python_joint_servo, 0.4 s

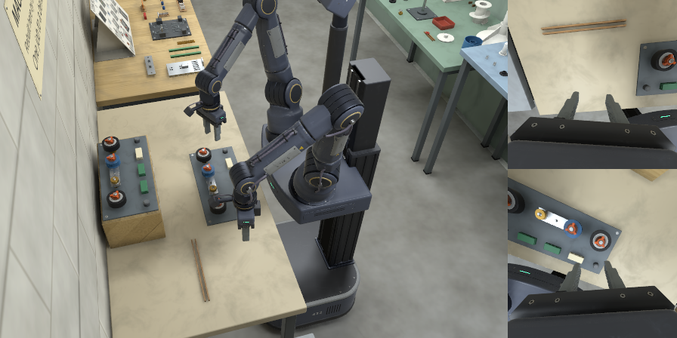R joints -33 15 -12 119 -19 55 5, 350 -126 141, 0 1 -100, 48 -88 0, 44. L joints -24 5 -38 117 -20 56 -14, 344 322 141, 0 0 -100, -18 -98 0, 50. Torso joints 530. Camera 551 1184 1304, -18 -68 -71, -97 26 0
right.servo_j([-0.570, 0.265, -0.206, 2.079, -0.331, 0.953, 0.083])
right.gripper.move(0.044)
left.servo_j([-0.412, 0.082, -0.667, 2.045, -0.350, 0.971, -0.237])
left.gripper.move(0.050)
torso.move(0.530)

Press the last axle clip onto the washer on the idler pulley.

right.servo_j([-0.538, 0.094, -0.228, 2.111, -0.354, 1.077, 0.003])
right.gripper.move(0.050)
left.servo_j([-0.412, 0.083, -0.667, 2.045, -0.349, 0.970, -0.237])
